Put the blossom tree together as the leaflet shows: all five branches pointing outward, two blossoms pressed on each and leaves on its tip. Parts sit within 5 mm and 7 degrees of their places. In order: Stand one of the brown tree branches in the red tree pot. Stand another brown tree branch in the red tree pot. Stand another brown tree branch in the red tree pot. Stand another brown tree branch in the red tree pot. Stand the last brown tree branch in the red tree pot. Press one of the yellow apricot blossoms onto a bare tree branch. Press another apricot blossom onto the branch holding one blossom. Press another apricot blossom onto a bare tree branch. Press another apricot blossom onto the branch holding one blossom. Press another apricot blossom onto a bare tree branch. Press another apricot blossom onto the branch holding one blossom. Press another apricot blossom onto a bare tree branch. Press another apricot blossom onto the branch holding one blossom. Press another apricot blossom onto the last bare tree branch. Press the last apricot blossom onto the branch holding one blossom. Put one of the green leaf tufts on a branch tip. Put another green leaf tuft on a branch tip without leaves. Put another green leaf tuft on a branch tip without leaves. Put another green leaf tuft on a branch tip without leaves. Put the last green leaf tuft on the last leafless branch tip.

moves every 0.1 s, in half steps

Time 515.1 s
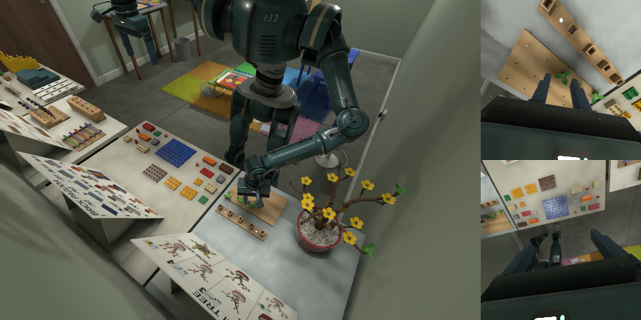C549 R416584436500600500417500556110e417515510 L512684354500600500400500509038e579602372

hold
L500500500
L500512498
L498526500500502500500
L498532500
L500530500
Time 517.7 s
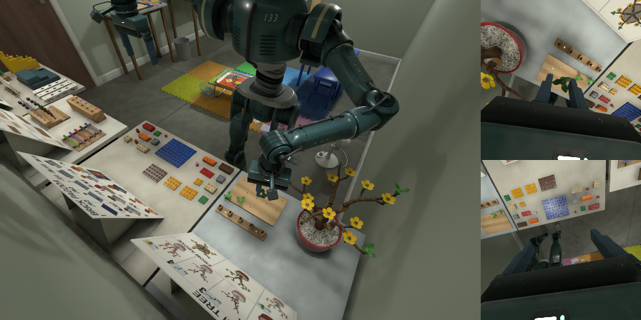C549 R416584436500600500417500556110e417515510 L520643337499600500404499530031e588586367

L531404441500520498500
L539412435500520498500
L544420430500518500500
L550434424500516500500e496464494
L554446419500514500500e487468493
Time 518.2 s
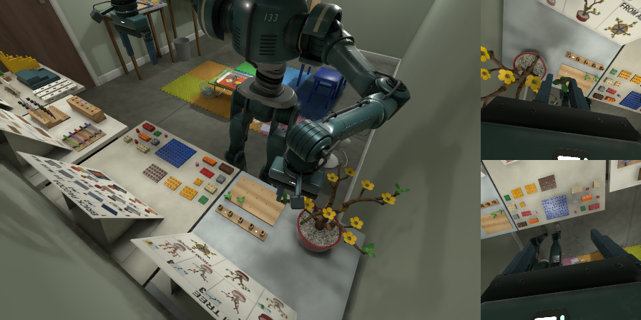C549 R416584436500600500417500556110e417515510 L531622318500600501411499545031e588576366

L550460428e485472493
L541476442498504498500
L525492464
L510504481
hold
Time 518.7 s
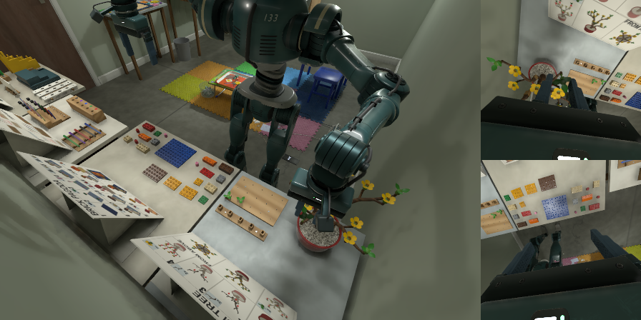C549 R416584436500600500417500556110e417515510 L539618307500600500412500548031e585572365

hold
L500502500
hold
hold
hold
L502504502
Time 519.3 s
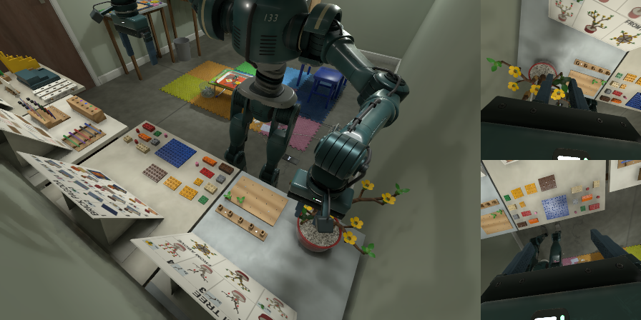C549 R416584436500600500417500556110e417515510 L539618307500600500412500548031e585572365

L504512506
L506518505
L504518504
L500516502
L498514500
